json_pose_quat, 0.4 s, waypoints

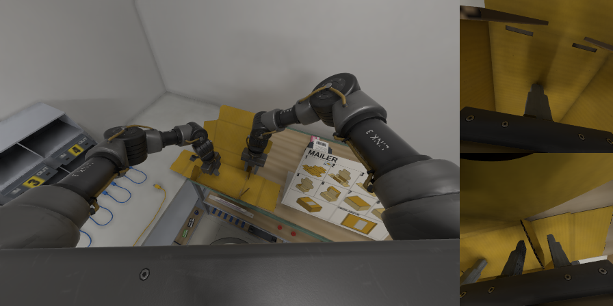R 500 -115 71, -16 7 -98, -41 -91 1, 39. L 509 60 26, -10 -23 -97, 91 -41 0, 0. Base. Head -1 54. Camera 120 -2 754, 58 -1 -81, -2 -100 0
{"right": {"position": [0.500, -0.115, 0.071], "rotation": [0.016, -0.974, 0.211, 0.087], "gripper": 0.039}, "left": {"position": [0.509, 0.060, 0.026], "rotation": [0.069, 0.834, 0.537, -0.105], "gripper": 0.000}, "base": [0.000, 0.000, 0.000], "head": [-0.020, 0.951]}

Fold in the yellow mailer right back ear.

{"right": {"position": [0.504, -0.112, 0.069], "rotation": [0.020, -0.974, 0.209, 0.088], "gripper": 0.018}, "left": {"position": [0.509, 0.061, 0.019], "rotation": [0.068, 0.834, 0.537, -0.105]}}
